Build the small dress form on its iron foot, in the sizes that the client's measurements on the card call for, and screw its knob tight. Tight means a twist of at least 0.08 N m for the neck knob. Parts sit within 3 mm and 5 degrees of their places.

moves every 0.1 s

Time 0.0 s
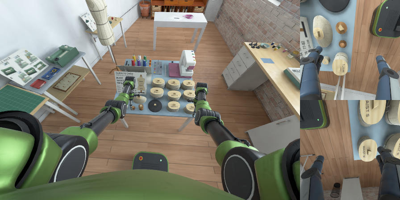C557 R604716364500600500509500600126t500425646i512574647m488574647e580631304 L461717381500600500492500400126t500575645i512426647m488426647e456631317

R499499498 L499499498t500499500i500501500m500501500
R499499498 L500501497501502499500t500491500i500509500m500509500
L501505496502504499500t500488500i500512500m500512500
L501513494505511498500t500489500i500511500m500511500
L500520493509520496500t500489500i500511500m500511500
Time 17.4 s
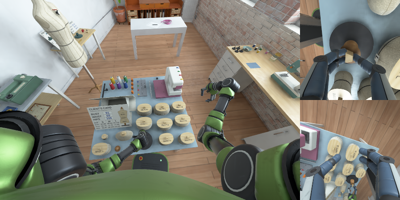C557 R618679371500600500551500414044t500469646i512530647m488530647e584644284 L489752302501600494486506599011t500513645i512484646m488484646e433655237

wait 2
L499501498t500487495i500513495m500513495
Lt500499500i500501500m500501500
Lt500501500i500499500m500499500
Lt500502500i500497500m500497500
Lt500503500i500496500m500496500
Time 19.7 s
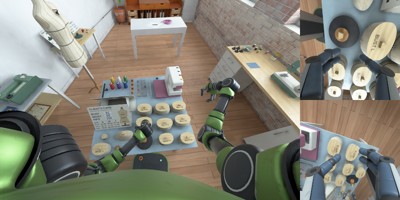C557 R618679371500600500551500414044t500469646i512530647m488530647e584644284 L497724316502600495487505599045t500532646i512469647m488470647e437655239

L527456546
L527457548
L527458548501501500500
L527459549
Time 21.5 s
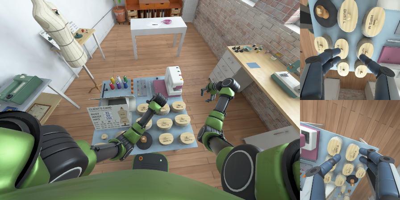C557 R618680371500600500551500414044t500469646i512530647m488530647e584644283 L517693353501600498489502599045t500532646i512469647m488470647e466654271

R499515499e501515502 L499516498e501516501
R499522499e500521501 L499523499e501522501
R499529499e500525501 L499529499e500525501
R498531499e500526500 L499532499e500526500
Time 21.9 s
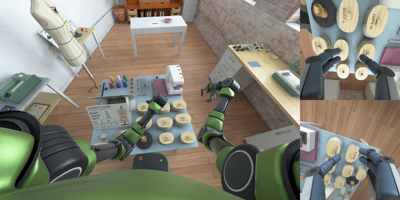C557 R618680371500600500551500414044t500469646i512530647m488530647e584644283 L518694353500600498489502599045t500532646i512469647m488470647e466654271

R498528499e500526501 L499528499e500526501
R498526499e500526501 L499526499e500526501
R499525499e501526502 L499525499e501526501
R499526499e501526502 L498526499e501527501
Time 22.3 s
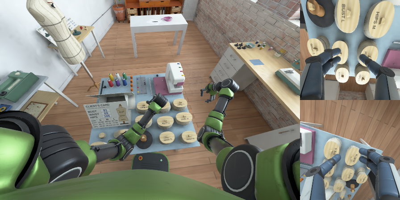C557 R618681371500600500551500414044t500469646i512530647m488530647e584645283 L518694353500600498489502599045t500532646i512469647m488470647e465654271

R499526499e501526502 L499526499e501527501
R499526499e501526501 L499527499e501527501
R499525499e501526501 L499526499e501526501
R499525499e501526501 L499526499e501526501
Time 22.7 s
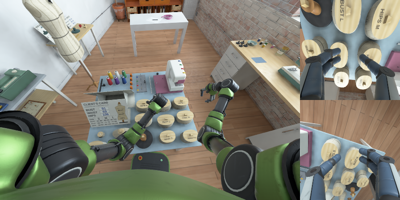C557 R618681371500600500551500414044t500469646i512530647m488530647e584645283 L518695353500600498489502599045t500532646i512469647m488470647e465654271

R499525499e501526501 L499526499e501526501
R499525499e501526501 L499526499e501526501
R499525499e501526501 L499525499e501526501
R499525499e501526501 L499525499e501526501
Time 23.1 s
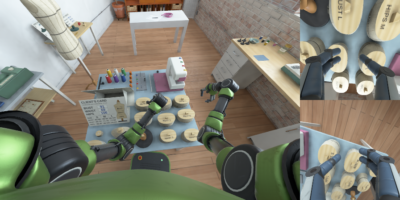C557 R618681371500600500551500414044t500469646i512530647m488530647e584645283 L518695353500600498489502599045t500532646i512469647m488470647e465654271

R499523499e501526502 L499523499e501526502
R499517499e501524503 L499518499e501525502
R499510499e501516502 L499511500e501517502
hold
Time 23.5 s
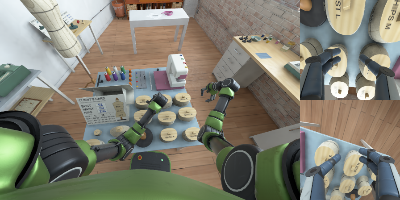C557 R618680371500600500551500414044t500469646i512530647m488530647e584644283 L518693353501600498489502599045t500532646i512469647m488470647e466654271

hold
hold
L501498502
L505495508
L513492518
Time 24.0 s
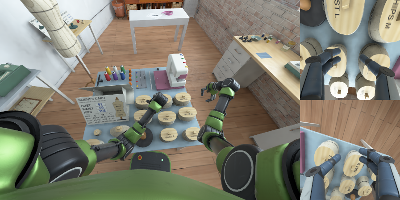C557 R618679371500600500551500414044t500469646i512530647m488530647e584644284 L518692355501600498489502599045t500532646i512469647m488470647e467654272

L521491528
R499499499 L528494539501500500500
L531497547
L531502553502501500500
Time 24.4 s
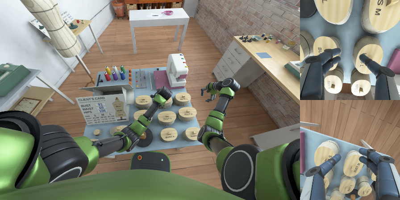C557 R618679371500600500551500414044t500469646i512530647m488530647e584644283 L527690366500600498489502599045t500532646i512469647m488470647e475648283

L528507554
L523514550
L517519542
L510519528502500499500
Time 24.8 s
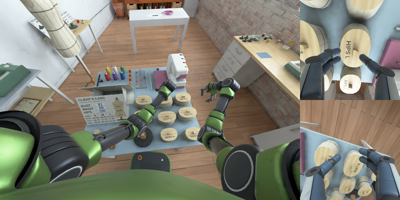C557 R618679371500600500551500414044t500469646i512530647m488530647e584644283 L535695383500600498489502599045t500532646i512469647m488470647e484638297

L505517515
hold
L500505500
hold
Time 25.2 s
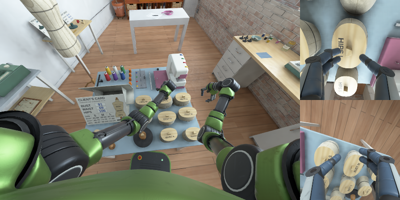C557 R618679371500600500551500414044t500469646i512530647m488530647e584644283 L537699387500600500489500599045t500532646i512469647m488470647e486635301

hold
hold
L499506499
L498512498500499500500t500496500i500505500m500505500
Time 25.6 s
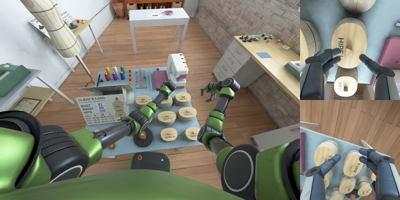C557 R618679371500600500551500414044t500469646i512530647m488530647e584644283 L537700387500600500489500599045t500532646i512469647m488470647e486635300

L498517497t500495500
L498517497t500495500i500505500
L499512498t500493499i500506499m500506499
Lt500499500i500501500m500501500
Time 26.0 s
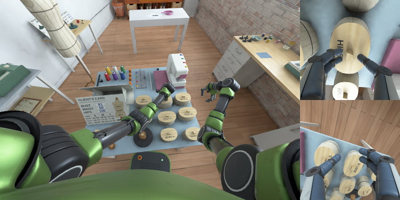C557 R618679371500600500551500414044t500469646i512530647m488530647e584644283 L537705387500600500489500599034t500526645i512475647m488475647e487634301

hold
Lt500497500i500504500m500504500
Lt500495500i500505500m500505500
Li500505500m500505500
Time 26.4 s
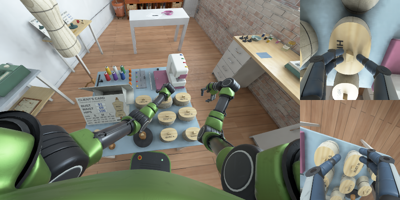C557 R618679371500600500551500414044t500469646i512530647m488530647e584644283 L537706387500600500489500599027t500523645i512478647m488479647e487634301

Lt500496500i500505500m500505500
Lt500496500i500505500m500505500
Lt500496500i500505500m500505500
Lt500496500i500505500m500505500
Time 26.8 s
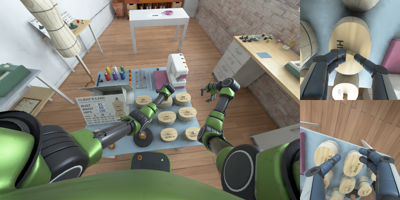C557 R618679371500600500551500414044t500469646i512530647m488530647e584644283 L537706387500600500489500599018t500518645i512483647m488483647e487634301

Lt500496500i500501500m500500499
Lt500501500i500501499m500502499
Lt500490496i500509497m500510497
L499499499t500480490i500518493m500518493
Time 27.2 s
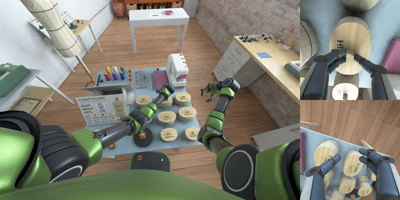C557 R618679371500600500551500414044t500469646i512530647m488530647e584644283 L537706387500600500489500599014t500516645i512485647m488485647e487634301

Lt500473484i500524489m500524489
L499498499t500474486i500522490
L499495499t500474486
L499491499i500522490
L499486499
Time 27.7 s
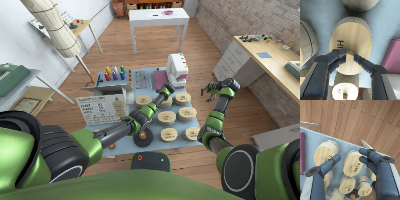C557 R618679371500600500551500414044t500469646i512530647m488530647e584644283 L537705387500600500488500599012t500514644i512486646m488486646e487634301

L499483499
L499481499
L499483498
hold
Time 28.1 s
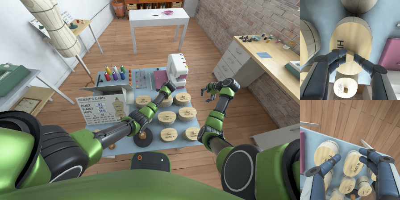C557 R618679371500600500551500414044t500469646i512530647m488530647e584644283 L537700387500600500489500599012t500514644i512486646m488486646e486635300

hold
L499497499
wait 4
L498497499
hold
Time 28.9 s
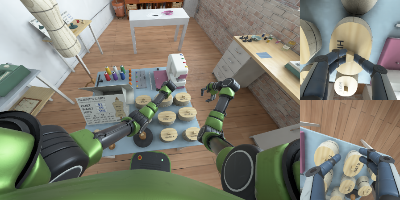C557 R618679371500600500551500414044t500469646i512530647m488530647e584644283 L537699387500600500489500599012t500514644i512486646m488486646e486635300

hold
hold
L498492499
L498483499
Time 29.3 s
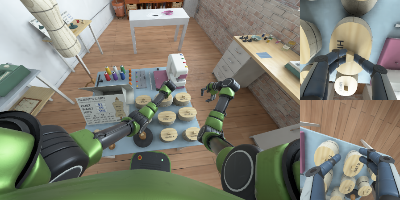C557 R618679371500600500551500414044t500469646i512530647m488530647e584644283 L536698387500600500489500599012t500514644i512486646m488486646e486635300

L495468498500499500500
L489455496499499500500
L478446492
L466444488498500500500
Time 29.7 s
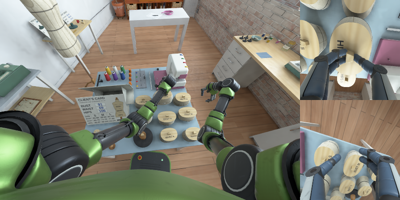C557 R618680371500600500551500414044t500469646i512530647m488530647e584644283 L532683385500600500488501599011t500514644i512486646m488486646e484637298

L452450485498499501500
L443457484497499500500
L440468485
L443476488
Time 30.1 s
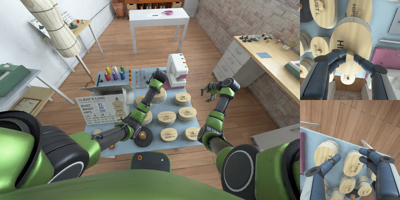C557 R618679371500600500551500414044t500469646i512530647m488530647e584644283 L515670381501600497487503599011t500514644i512486646m488486646e476643295

L454485491498500501500
L467492494
L481496496
hold
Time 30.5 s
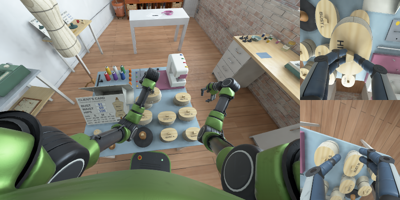C557 R618679371500600500551500414044t500469646i512530647m488530647e584644283 L505667379500600496487504599011t500514644i512486646m488486646e471645293

R499499499 Lt500475487i500523489
hold
hold
B496501500
B486503500
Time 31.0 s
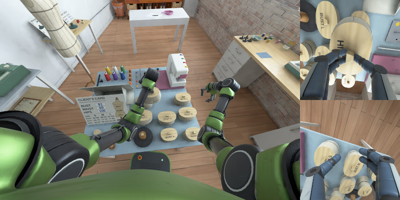C557 R618680370500600500551500414044t500469646i512530647m488530647e584644282 L504668378500600496487504599011t500514644i512486646m488486646e470645292

L498498498 B472507499
B459510499
B450513499
B445514499
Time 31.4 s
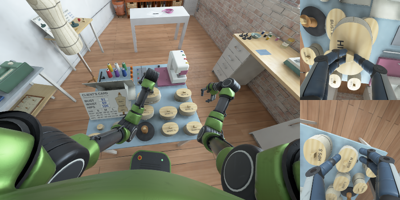C557 R618679369500600500551500414044t500469646i512530647m488530647e583645281 L503668377500600496487504599011t500514644i512486646m488486646e470646291

B444514498
B448513499
B456511499
B468508499
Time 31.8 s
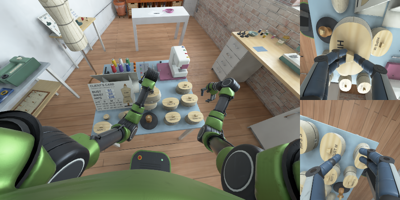C557 R619679372500600500550500414044t500469646i512530647m488530647e585644285 L504667380500600496487504599011t500514644i512486646m488486646e471645294

B482504500
hold
hold
hold
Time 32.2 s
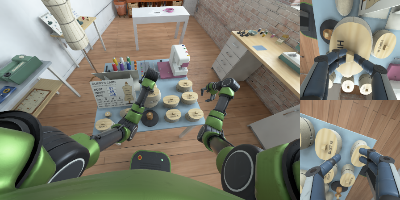C557 R618679372500600500550500414044t500469646i512530647m488530647e585644284 L504668380500600496487504599011t500514644i512486646m488486646e471645294

hold
hold
hold
hold
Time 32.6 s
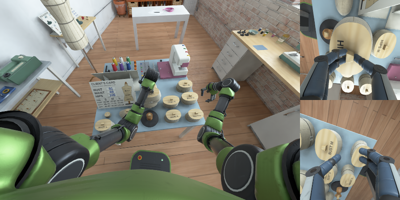C557 R618679371500600500551500414044t500469646i512530647m488530647e584645283 L504667379500600496487504599011t500514644i512486646m488486646e471645293

hold
hold
L499497499
L499496498
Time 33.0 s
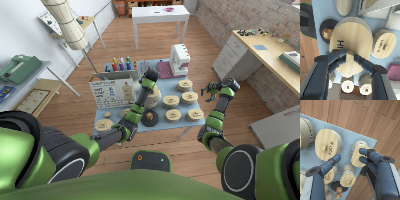C557 R618680371500600500551500414044t500469646i512530647m488530647e584644283 L504668379500600496487504599011t500514644i512486646m488486646e470645292

L499504497
L499515498
L499522498
R499499499 L499522499500500499500
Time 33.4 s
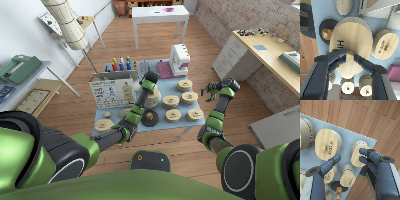C557 R618679371500600500551500414044t500469646i512530647m488530647e584644283 L504671379500600496487504599011t500514644i512486646m488486646e470646291

L499514499
hold
hold
hold
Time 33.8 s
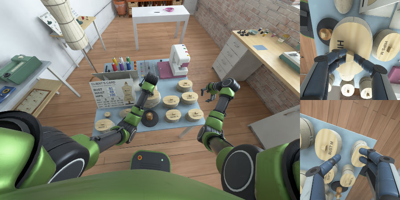C557 R618680371500600500551500414044t500469646i512530647m488530647e584645283 L504675378501600496487504599011t500514644i512486646m488486646e469647290

hold
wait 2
L499496494t500476488m500523489
L498492487
L497489472
